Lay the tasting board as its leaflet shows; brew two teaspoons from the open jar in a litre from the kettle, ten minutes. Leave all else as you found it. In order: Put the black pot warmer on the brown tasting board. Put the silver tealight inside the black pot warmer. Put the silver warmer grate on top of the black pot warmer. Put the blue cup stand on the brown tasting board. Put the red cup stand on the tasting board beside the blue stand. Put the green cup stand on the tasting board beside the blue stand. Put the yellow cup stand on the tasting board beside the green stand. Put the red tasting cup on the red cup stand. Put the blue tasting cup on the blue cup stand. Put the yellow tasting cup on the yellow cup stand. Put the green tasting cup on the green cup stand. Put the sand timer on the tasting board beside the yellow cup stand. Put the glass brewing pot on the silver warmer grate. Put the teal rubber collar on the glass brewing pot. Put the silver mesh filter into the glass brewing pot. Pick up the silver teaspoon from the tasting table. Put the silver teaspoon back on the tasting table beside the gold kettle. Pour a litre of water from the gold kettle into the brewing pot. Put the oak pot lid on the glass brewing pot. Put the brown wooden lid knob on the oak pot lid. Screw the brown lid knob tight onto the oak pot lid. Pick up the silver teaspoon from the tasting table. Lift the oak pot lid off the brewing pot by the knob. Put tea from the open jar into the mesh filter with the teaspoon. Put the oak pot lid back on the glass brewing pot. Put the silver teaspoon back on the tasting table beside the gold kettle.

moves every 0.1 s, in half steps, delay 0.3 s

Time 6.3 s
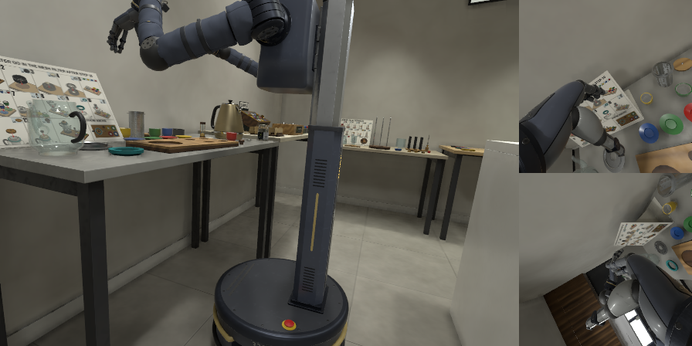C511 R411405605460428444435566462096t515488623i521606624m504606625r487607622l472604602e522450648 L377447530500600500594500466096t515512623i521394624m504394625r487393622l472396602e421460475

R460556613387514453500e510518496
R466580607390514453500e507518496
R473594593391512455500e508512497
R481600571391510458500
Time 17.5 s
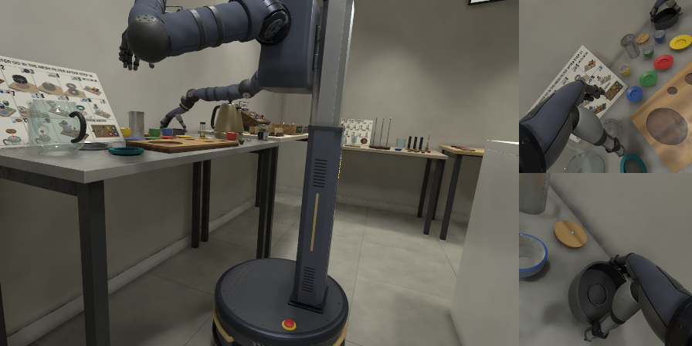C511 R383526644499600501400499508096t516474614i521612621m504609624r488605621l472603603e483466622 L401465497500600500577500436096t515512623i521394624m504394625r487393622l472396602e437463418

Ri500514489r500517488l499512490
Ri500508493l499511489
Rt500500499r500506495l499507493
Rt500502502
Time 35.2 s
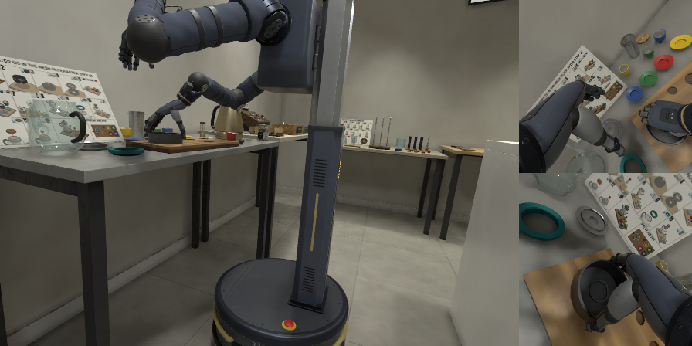C511 R418522507499600499400499491096t516485621i521616619m504615621r487611620l472606601e473482585 L401465497500600500577500436096t515512623i521394624m504394625r487393622l472396602e437463418

Rt500501500i500500501m500500501r500500501
Rt500498499i500501499m500501499r500501499l500502499
Rt500497498i500501498m500502498r500502498l500503498
R500500500t499496498i499502498m500503497r500503497l500504497
Rt498494497i499506495m500507495r500510493l500510492
Rt500491495i500505497m500504497
Rt500493496i500501499
Rt498497498l500503497
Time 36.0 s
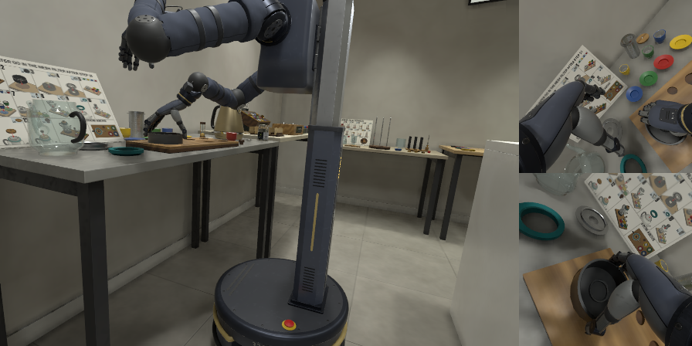C511 R418522507499600499400499491096t515480619i521619616m504619618r487616617l472610598e473482585 L401465497500600500577500436096t515512623i521394624m504394625r487393622l472396602e437463418

Rt500499499
hold
R500498500
R500488500
R500470500
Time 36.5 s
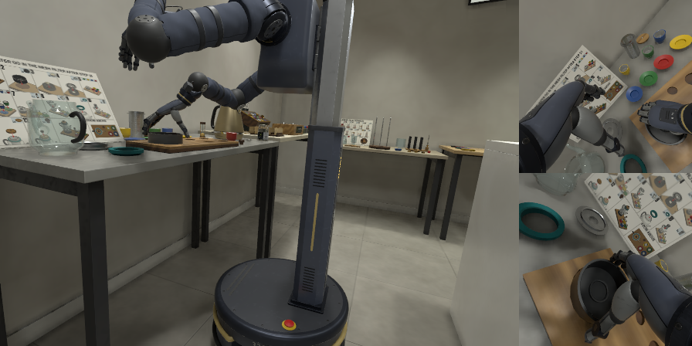C511 R418522507499600499400499491096t515473615i521620615m504621616r487622613l472616593e473482585 L401465497500600500577500436096t515512623i521394624m504394625r487393622l472396602e437463418

R500460500
R502458499
R503468508
R505488523
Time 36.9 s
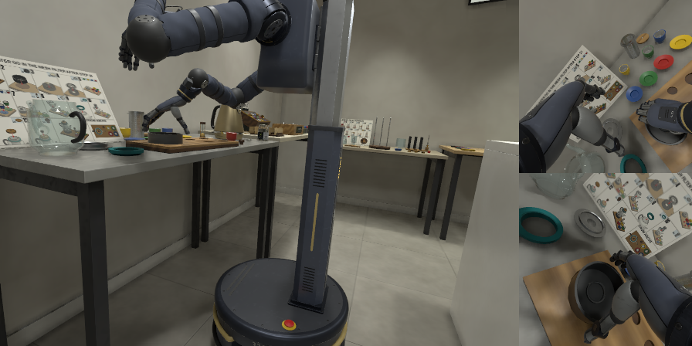C511 R418518507499600499400499491096t515473614i521620615m504621616r487622613l472616593e472481585 L401465497500600500577500436096t515512623i521394624m504394625r487393622l472396602e437463418

R508504547500498500500e513498546
R514508574500494500500e524496575
R517506595500492500500
R522504602500490500500
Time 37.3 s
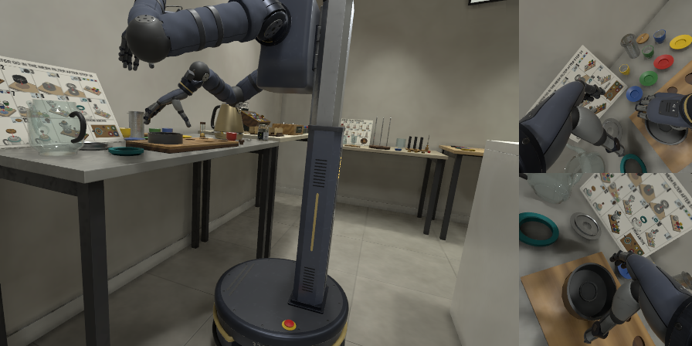C511 R419513512499600500401499490096t515473614i521620615m504621616r487622613l472616593e472479590 L401465497500600500577500436096t515512623i521394624m504394625r487393622l472396602e437463418

R521504605502488499500
R521504605501488497500
R520504603499490498500e564472590
R520504603500492500500e566466586
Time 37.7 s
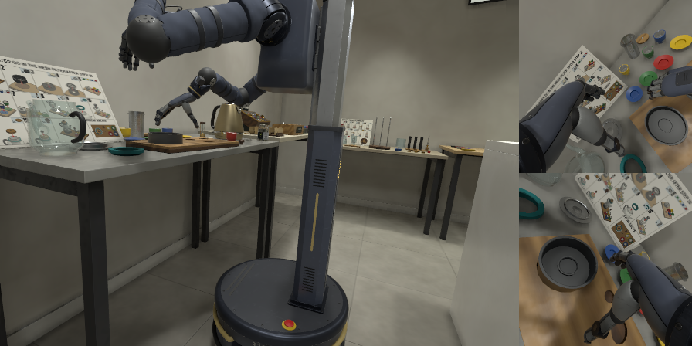C511 R422514531498600500401498484096t515473614i521620615m504621616r487622613l472616593e479479606 L401465497500600500577500436096t515512623i521394624m504394625r487393622l472396602e436463418

R519502606502492499500
R519502606501490497500
R521502605499490498500
R521504605500492500500
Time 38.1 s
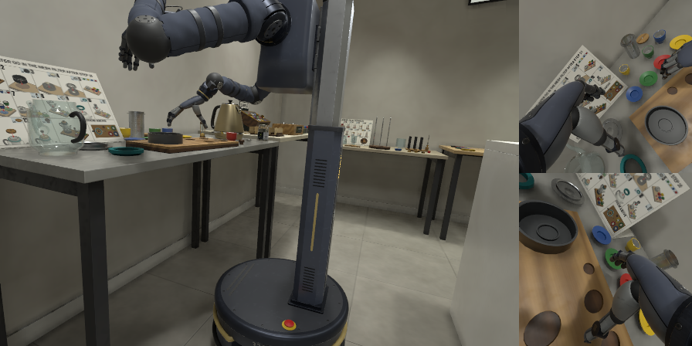C511 R427515554499600500403499476096t515473614i521620615m504621616r487622613l472616593e493473626 L401465497500600500577500436096t515512623i521394624m504394625r487393622l472396602e436463418

R520504603500492500500
R518504604500490500500e569450539
R519504606500490500500
R521506605500490500500
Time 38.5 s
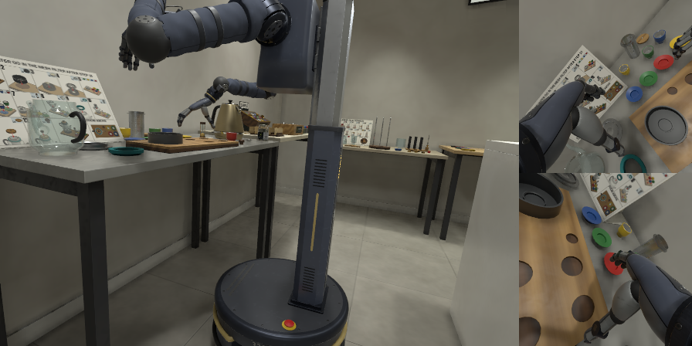C511 R431516578499600500405499469096t515473614i521620615m504621616r487622613l472616593e510465640 L401465497500600500577500436096t515512623i521394624m504394625r487393622l472396602e436463418

R522510602501490497500
R520512599501492497500
R515514580500494500500
R510516553500496500500
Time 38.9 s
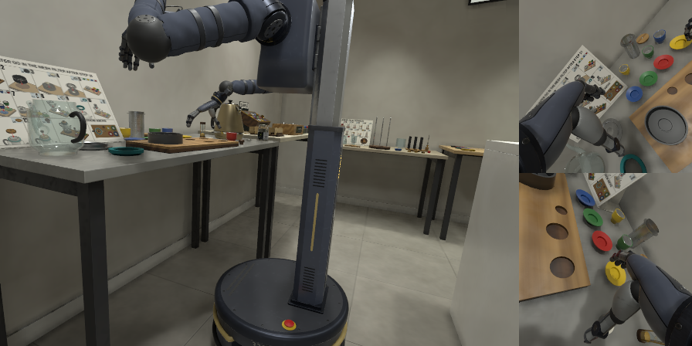C511 R436517604500600500408500461096t515473614i521620615m504621616r487622613l472616593e528453648 L401465497500600500577500436096t515512623i521394624m504394625r487393622l472396602e437463418

R504512528
R502506511500498500500
hold
R500500500
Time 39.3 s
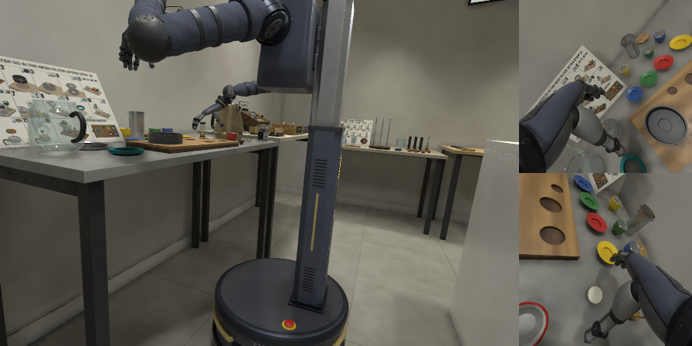C511 R438520617500600500409500458096t515473614i521620615m504621616r487622613l472616593e533451649 L401465497500600500577500436096t515512623i521394624m504394625r487393622l472396602e437463418

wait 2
Rt500503503i501496504m500498502r500492503l499501499
Rt500508506i502491507m501493505r500459504l501480511
Rt502512507i503489507m502489507r501426479l504444509
Rt502511506i502489506m502488507r502432455l507427481
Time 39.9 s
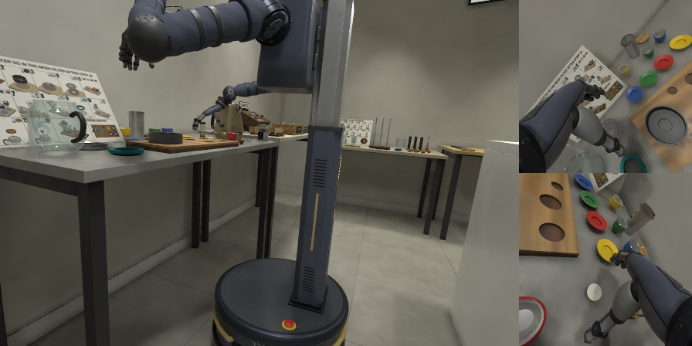C511 R438521617500600500409500458096t515473615i521620616m504620617r487620613l472616593e533451649 L401465497500600500577500436096t515512623i521394624m504394625r487393622l472396602e437463418

Rt499508503i501493503r500464457l506448455
Rr501492473l502480462
Rr501499490l500498481
Rl501500495
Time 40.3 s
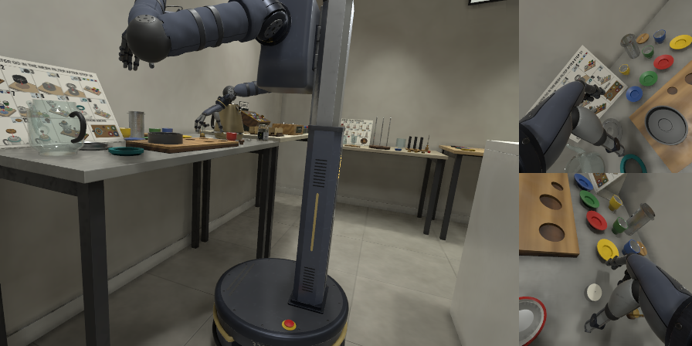C511 R438521617500600500409500458096t517486623i524607624m506608625r489541577l478540580e533451649 L401465497500600500577500436096t515512623i521394624m504394625r487393622l472396602e437463418

Rr500500498l501500498
Rl501500498
Rl500500499
hold
hold
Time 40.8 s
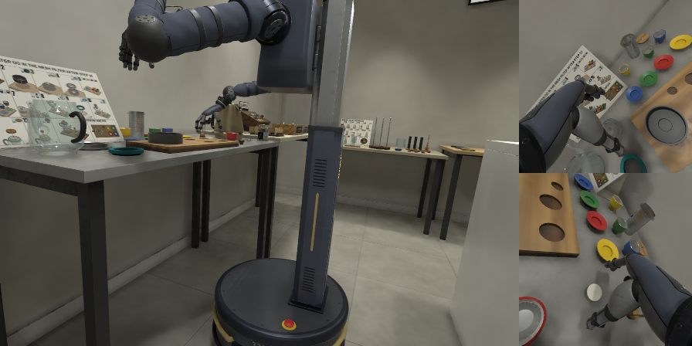C511 R438521617500600500409500458096t515488623i524604625m506606625r490540566l479539560e533451649 L401465497500600500577500436096t515512623i521394624m504394625r487393622l472396602e437463418

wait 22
R500502500t500502501i500499500m500497500
R502504499t500510502i500496501m500496500
R502510499i500496500m500490500
R502514499t500511501i500495499
R500516500t500510500i501495499m500488500
R501516502501500502500t500509499m500488500
R502520499t500509499i500492499m500488500
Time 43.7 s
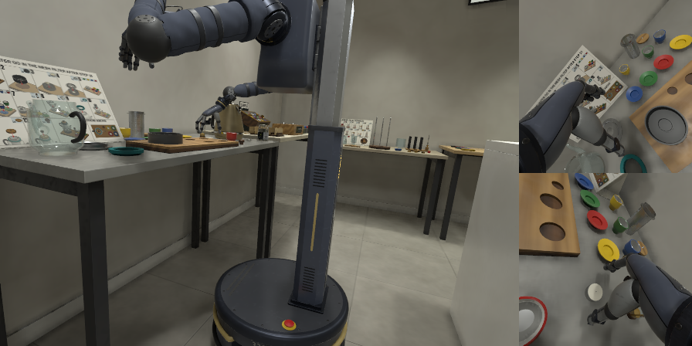C511 R438522617500600500409500458088t515496625i523597627m506601625r490540566l478539560e533451649 L401465497500600500577500436096t515512623i521394624m504394625r487393622l472396602e437463418

R502522499t500509500i500491500m500490500
R500518500t500505500i500490499m500495500
R500512500t500504500i500496500m500497500
R500506500t500499500i500501500
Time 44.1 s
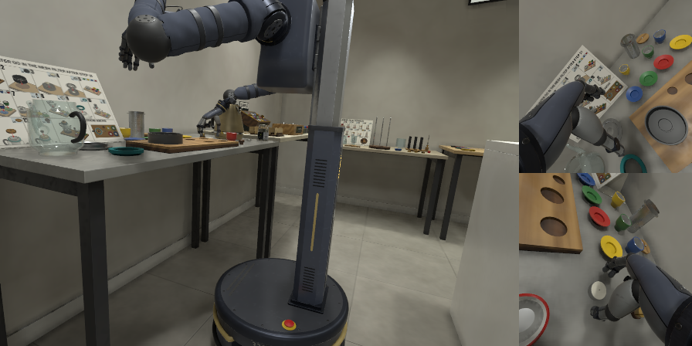C511 R438526617499600500409499458062t515509624i524588626m506585625r490540566l478539560e532453649 L401465497500600500577500436096t515512623i521394624m504394625r487393622l472396602e437463418

Rt500504500i500499500m500496499r500500499l500500499
R500500500t500501500i500497500m500499500r501500500l501500500
Rt500504500i500497500m500498500r500500499l501500499
Ri500497500m500497500r500500501l501500500
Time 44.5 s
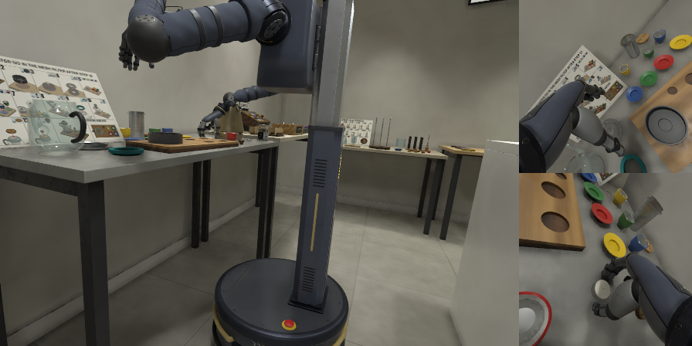C511 R439529617499600500409499457053t515513624i524583626m506580625r490540566l478539560e532454649 L401465497500600500577500436096t515512623i521394624m504394625r487393622l472396602e437463418

Rt500510500i500490500m500489500
Rt500502500i500498500m500499500r500500501
Rt500507499i500496499m500498499r500500498l500500499
Rt500503500i500494500m500496500r500500499l500501500
Ri500495500m500496500l500500501
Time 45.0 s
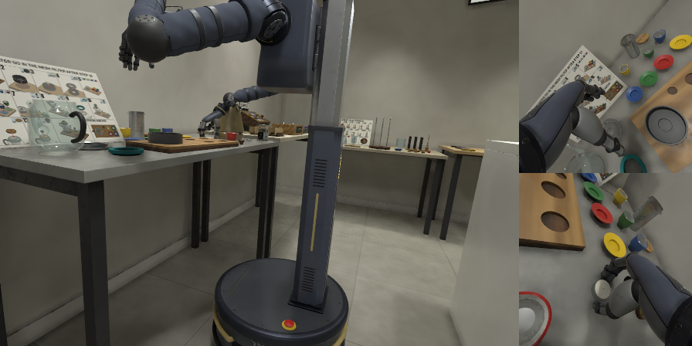C511 R438529617499600500409499458038t515520624i524575626m506572625r490540566l479539559e532454649 L401465497500600500577500436096t515512623i521394624m504394625r487393622l472396602e437463418

Rt500499500i500496500m500501500r500500501l500500501
Rt500503500i500500499m500500499
Rt500508498i500498499m500497499r500500499l500500498
Rt501509498r500500497l501500497
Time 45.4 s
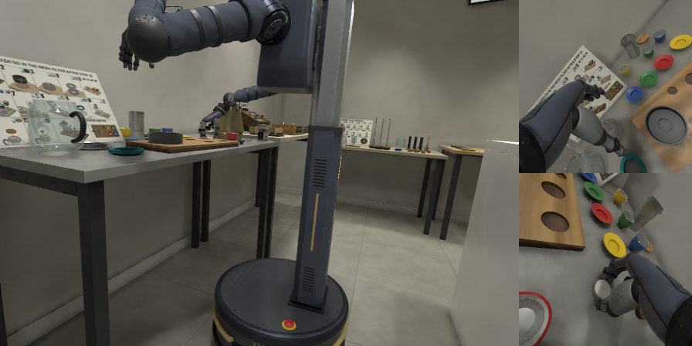C511 R438529617499600500409499458033t515522625i524571626m506571625r490540565l479539560e532454649 L401465497500600500577500436096t515512623i521394624m504394625r487393622l472396602e437463418

Rt501506499
Rt501506499i499497500m500496499r500500497l501501497
Rr500500497
Ri499496500l500500498
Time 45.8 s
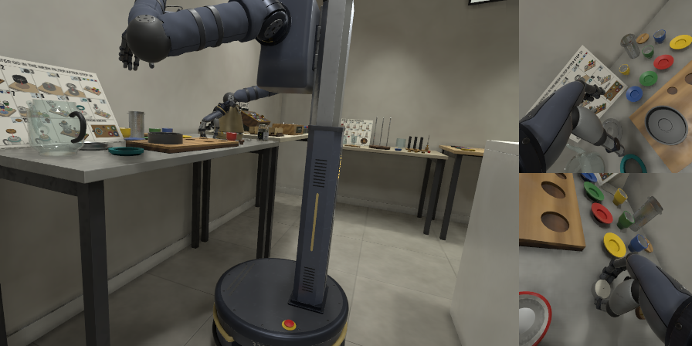C511 R438529617499600500409499458032t515524624i524571625m506572625r490540565l479539558e532454649 L401465497500600500577500436096t515512623i521394624m504394625r487393622l472396602e437463418

Rt500507499m500496499r500500497l500500498
Rl500500498
Rt500508499r500501497l500501498
Rm500496499l500501498
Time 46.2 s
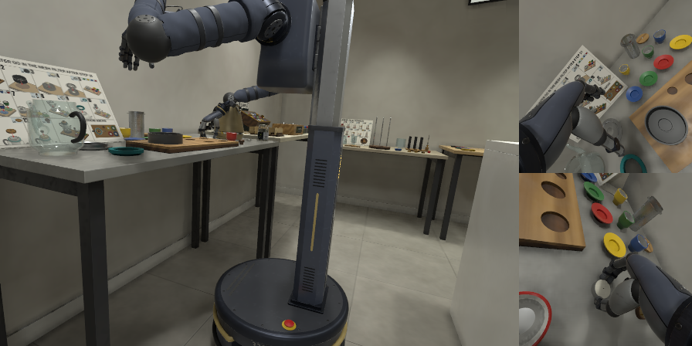C511 R438529617499600500409499458032t516524624i524571626m506571625r490540560l479540555e532454649 L401465497500600500577500436096t515512623i521394624m504394625r487393622l472396602e437463418

hold
Rt500508498i500496499r500501499l500501499
Rl500501499
Rm500495499
Rt501509498i499496499r499501499
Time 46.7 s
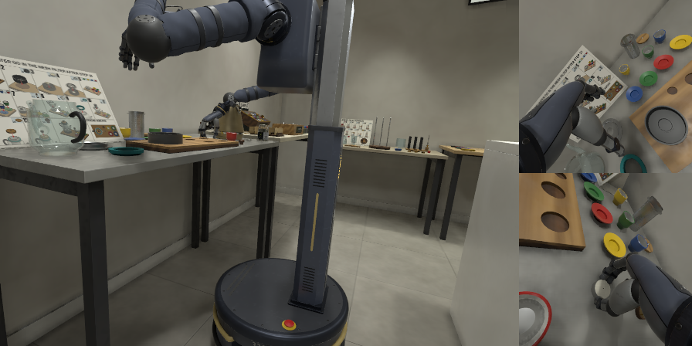C511 R438529617499600500409499458031t515524624i524570626m506571625r490541557l478541552e532454649 L401465497500600500577500436096t515512623i521394624m504394625r487393622l472396602e437463418

hold
hold
R500498500r500501499
R500494500
R500478500t500510498i500495499
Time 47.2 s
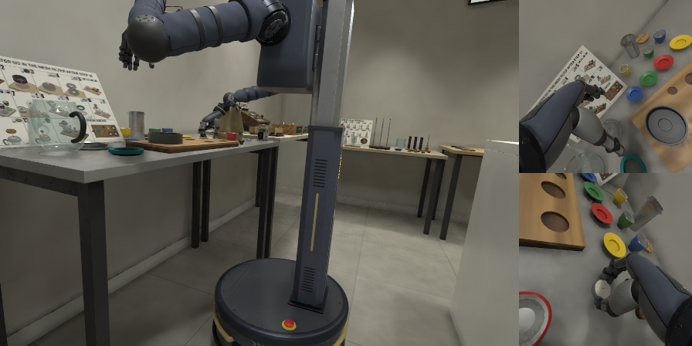C511 R438529617499600500409499458031t515524624i524570625m506571625r490542556l478542551e532454649 L401465497500600500577500436096t515512623i521394624m504394625r487393622l472396602e437463418

R501460497
R498434485
R494416468i499495499m500494498e500472507
R488428439t501510498e481486503
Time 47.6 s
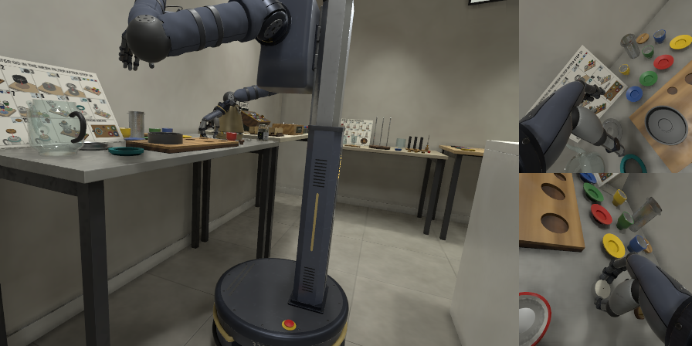C511 R438525617499600500409499458031t515524624i524570625m506571625r490543556l478542551e533452649 L401465497500600500577500436096t515512623i521394624m504394625r487393622l472396602e437463418

R481454410e461502498
R479474395e444520490
R478486393e435528484
R477496392e427532478
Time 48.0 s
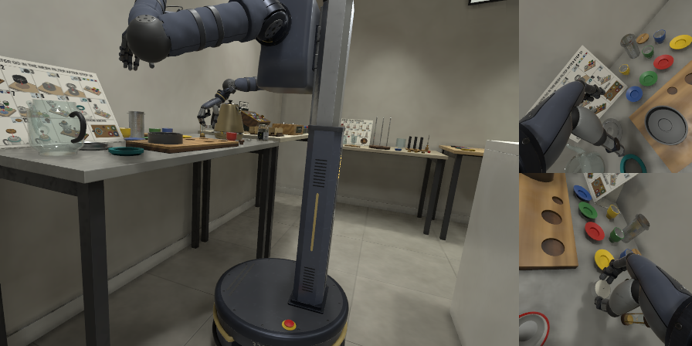C511 R437510607499600500409499458031t515524624i524570625m506571625r490543556l478542551e529449649 L401465497500600500577500436096t515512623i521394624m504394625r487393622l472396602e436463418

R478498391498500501500
R478498391
R477498392
R478500391
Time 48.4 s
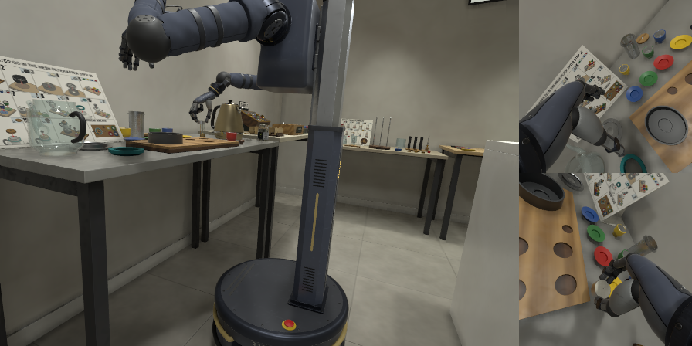C511 R432508586499600500409499458031t515524624i524570625m506571625r490543556l478542551e517454646 L401465497500600500577500436096t515512623i521394624m504394625r487393622l472396602e437463418

R480500392
R480498392e419524435
R480498392e419518428
R477500392e425518422
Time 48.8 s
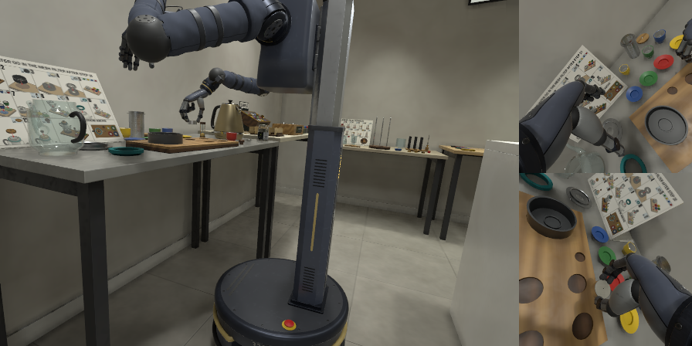C511 R428508562499600500409499458031t515524624i524570625m506571625r490543556l478542551e499463636 L401465497500600500577500436096t515512623i521394624m504394625r487393622l472396602e436463418

R477502392
R480506392
R481514394
R483528405
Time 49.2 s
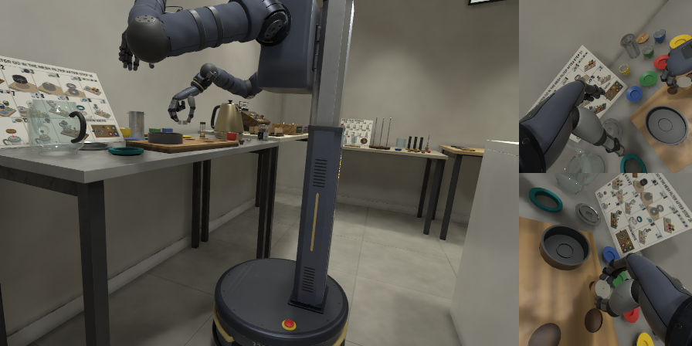C511 R422507535499600500409499458031t515524624i524570625m506571625r490543556l478542551e478468616 L401465497500600500577500436096t515512623i521394624m504394625r487393622l472396602e436463418

R484540418e475518426
R489542448
R496536479
R501522497
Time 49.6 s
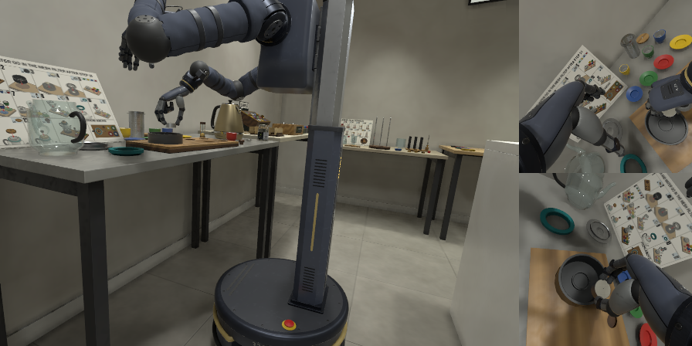C511 R418512513499600500409499458031t515524624i524570625m506571625r490543556l478542551e470473597 L401465497500600500577500436096t515512623i521394624m504394625r487393622l472396602e436463418

hold
hold
hold
R500502500
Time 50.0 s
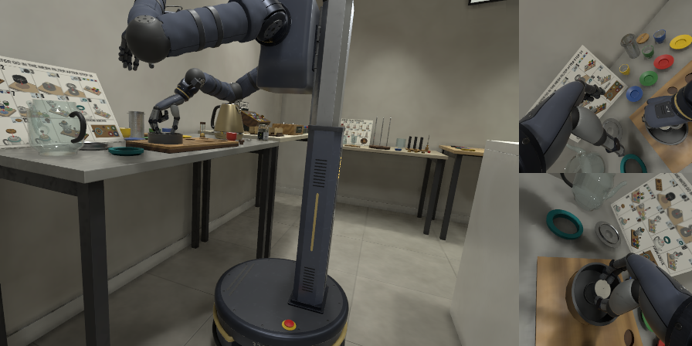C511 R417518508499600500409499458031t515524624i524570625m506571625r490543556l478542551e470475594 L401465497500600500577500436096t515512623i521394624m504394625r487393622l472396602e436463418

R500508500499500498500
R502514499498500497500
R502518499
R502518499499500498500
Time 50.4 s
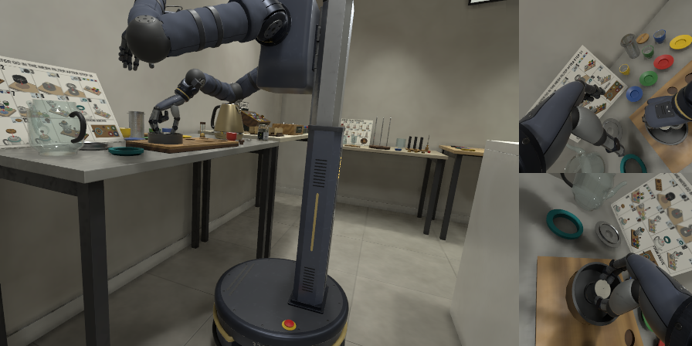C511 R417519508499600500409499458031t515524624i524570625m506571625r490543556l478542551e470475594 L401465497500600500577500436096t515512623i521394624m504394625r487393622l472396602e436463418

R501516502
R501512502
R500508500
hold
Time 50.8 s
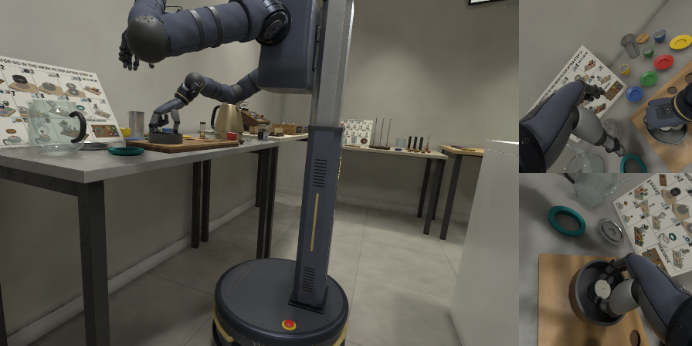C511 R417523507501600499409500458031t515524624i524570625m506571625r490543556l478542551e471477593 L401465497500600500577500436096t515512623i521394624m504394625r487393622l472396602e436463418

hold
Rt501508498i499497499m500496499 L492510495
Rt500503500i500499500m500499500 L482524490500502500500
R500500500t500499500i500501500m500501500 L470544483500508500500
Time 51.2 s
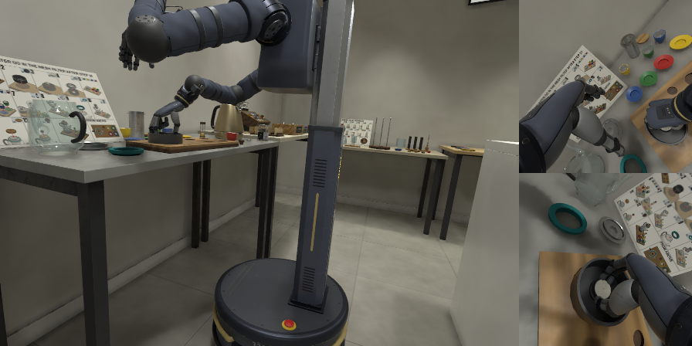C511 R417524508501600498409500458031t515524624i524570625m506570625r490543556l478542551e472478593 L401465497500600500577500436096t515512623i521394624m504394625r487393622l472396602e436463418

R500494500t500498500i500502500m500502500 L461562475500514500500
R500474500t500497500i500503500m500503500 L456572471500516500500
R499454503t500496500i500504500m500504500 L454574472500520500500
R505456511t500493500i500507500m500506500r500500503l501498502 L454576472500520500500
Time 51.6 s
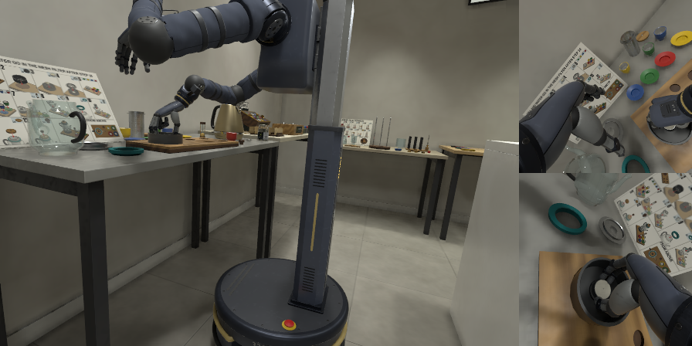C511 R417524508501600498409500458033t515522624i524571625m506572625r490543556l478542551e472477593 L396473494500600500574500433096t515512623i521394624m504394625r487393622l472396602e441465413

R510466524t500494500i500506500m500505500r500499504l501497503e498480527 L452576473501518502500
R523464547500498500500m500504500r500498507l500498505 L453576475501518502500
R532456570t500498500r500499504 L455576474500518500500
R540458586500498500500r500501504l500500502 L455578474500520500500
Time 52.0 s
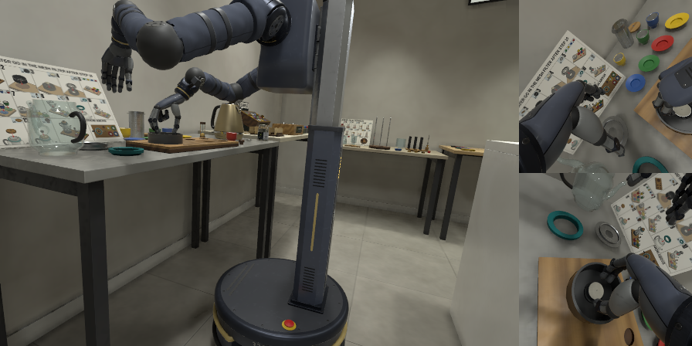C511 R418516508501600498409500458042t515518624i524576625m506576625r490543556l478541551e470475595 L387487489501600500565499424096t515512623i521394624m504394625r487393622l472396602e446468410

R544466595500496500500r500500502l501500502 L455576474501520502500
R546476599502496499500r500500502e558474591 L458574474501518502500
R546482599e565472589 L461570475498514501500
R546488599502496499500r500499501l500500502e576472587 L472552482498508501500
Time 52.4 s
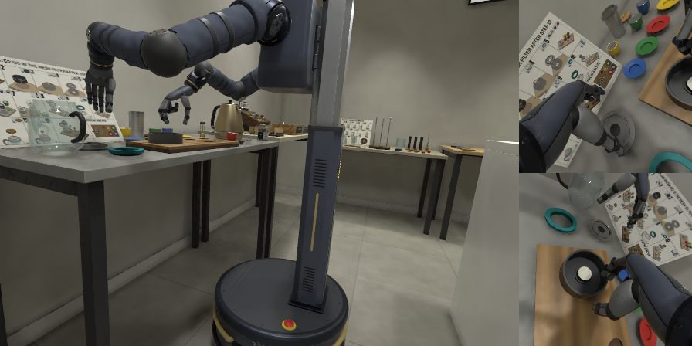C511 R425507525500600498410499456050t515514624i524579625m506580625r490542563l478539556e478470614 L375507482501600500551500414096t515512623i521394624m504394625r487393622l472396602e447473413

R547492601r500499501 L485532491499504503500
R547490601500498500500r500499501 L493514497
R548492599500498500500 L500504500500500500500
R546494599502496499500
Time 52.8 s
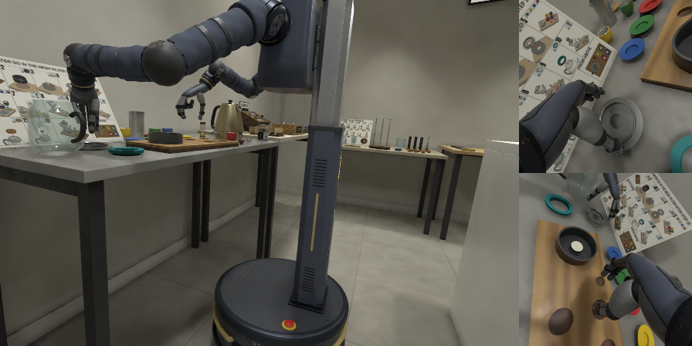C511 R434504544500600499411500454050t515514624i524579625m506580625r490541565l479539558e490465629 L368519478501600500543500410096t515512623i521394624m504394625r487393622l472396602e445476417

R546494599
R546494599499496498500
R546494599
R545496597500498500500
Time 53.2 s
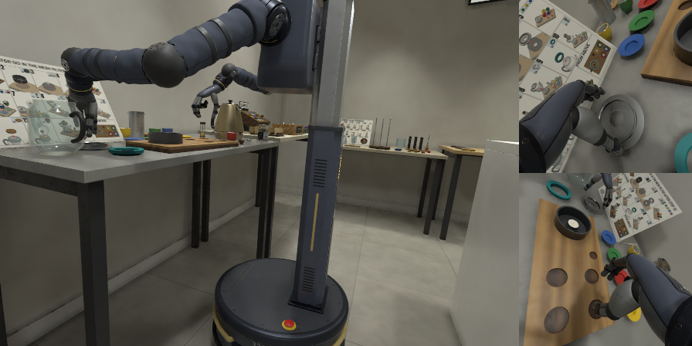C511 R445502569500600500412500452050t515514624i524579625m506580625r490540566l478539559e519455646 L368521477500600500543500410096t515512623i521394624m504394625r487393622l472396602e445476418

R541498588502498499500
R530500566
R517504541
R507504519
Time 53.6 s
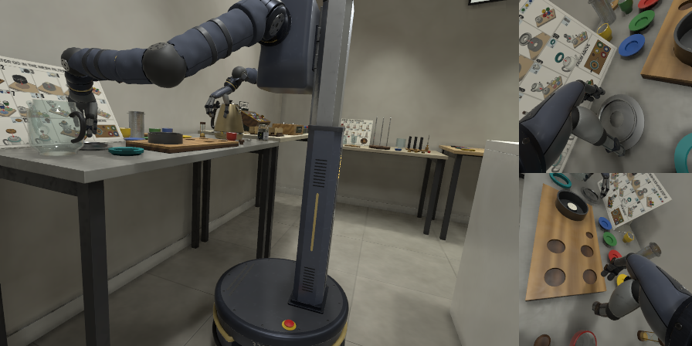C511 R454501588500600499413499451050t515514624i524579625m506580625r490540566l478539559e537446651 L368521477500600500543500410096t515512623i521394624m504394625r487393622l472396602e445476418

R503502505500500500500
hold
hold
hold
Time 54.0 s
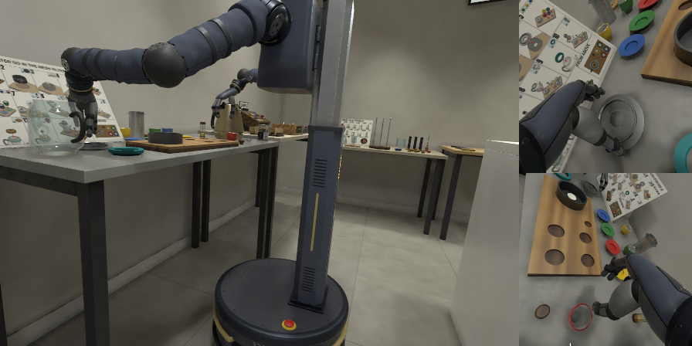C511 R459501598500600500413500450050t515514624i524579625m506580625r490540566l478539559e547440651 L368521477500600500543500410096t515512623i521394624m504394625r487393622l472396602e445476418

Li501500500r500508501l500501501
Li502500500m501500500r500538496l502520507
Li502500500m502500500r502563471l505552498
Lr502553450l507562471
Lr502526452l505541452
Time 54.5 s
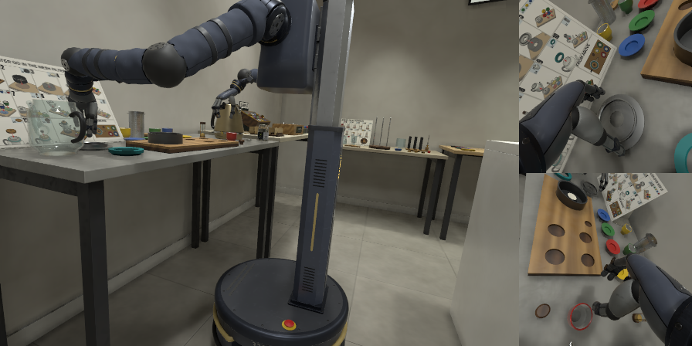C511 R459501598500600500413500450050t515514624i524579625m506580625r490540566l478539559e547440651 L368521477500600500543500410096t515512623i522395624m504394625r487399622l472397603e445476418

Lr501504473
Ll500499483
hold
L500504500r500500499l501500498
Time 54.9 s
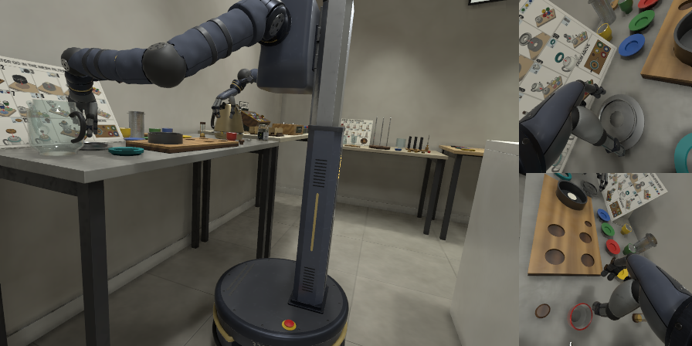C511 R459501598500600500413500450050t515514624i524579625m506580625r490540566l478539559e547440650 L368521477500600500543500410096t515512623i523394624m506394625r490460576l479462578e445476418

L500510500
L500520500l500500499
L499530498
L499530498
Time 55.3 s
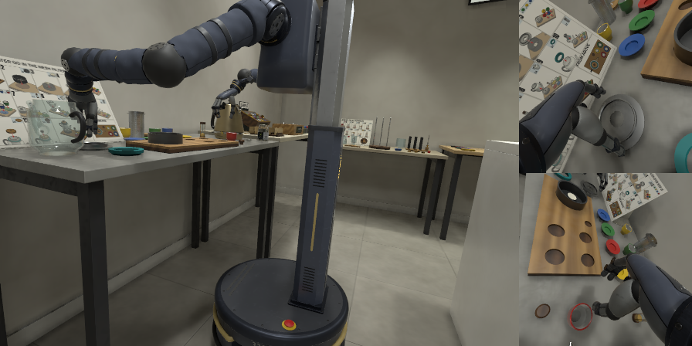C511 R459501598500600500413500450050t515514624i524579625m506580625r490540566l478539559e547440650 L368522477500600500543500410096t515512623i523394624m506394625r490460566l479461560e445476418

L500522500
L500514500
hold
hold
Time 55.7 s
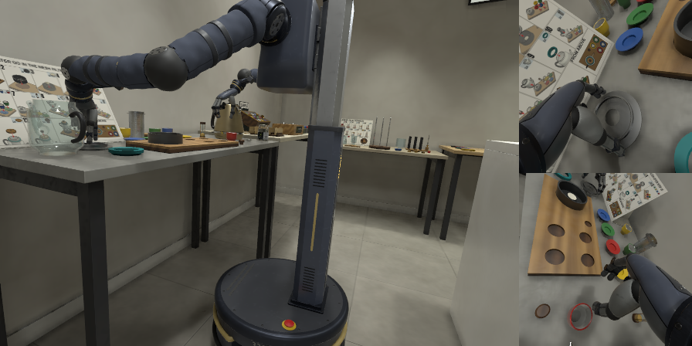C511 R459501598500600500413500450050t515514624i524579625m506580625r490540566l478539559e547440650 L367527477500600500543500410096t515512623i523394624m506394625r490460566l478461560e446478420

Lt500496501i501507501m500504500
Lt500488501i501514501m500512500
Li500507500m500512500
Lt500494500i500499500m500506500
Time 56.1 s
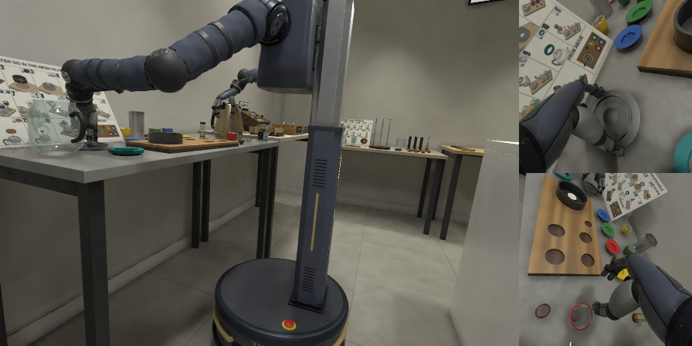C511 R459501598500600500413500450050t515514624i524579625m506580625r490540566l478539559e547440650 L367528477500600500543500410096t515511623i523396625m506394625r490460566l478461560e446479420

L500502500t500497501i499502501m500501501
L500504500t500492501i499508501m500505500r500500499l501500499
L500508500t500485502i499512501m500508501r500500497l501500497
L500510500t500480502i500512501m500509500
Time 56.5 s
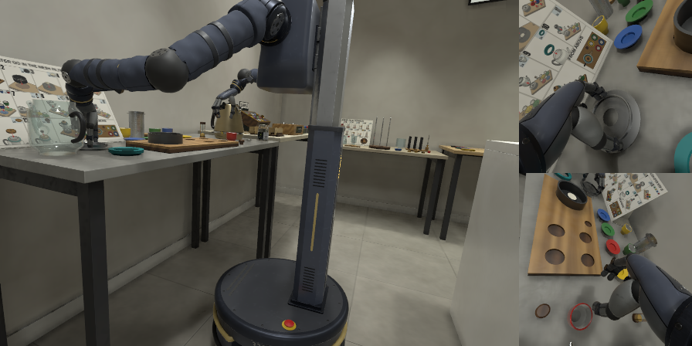C511 R459501598500600500413500450050t515514624i524579625m506580625r490540566l478539559e547440650 L367529477500600500543500410089t516505624i524401625m506401625r490460566l478461560e446479420

L500512500i500510501r500500497l501500497
Lt499480502r500500497l501500497
hold
Lr500500497l500500498
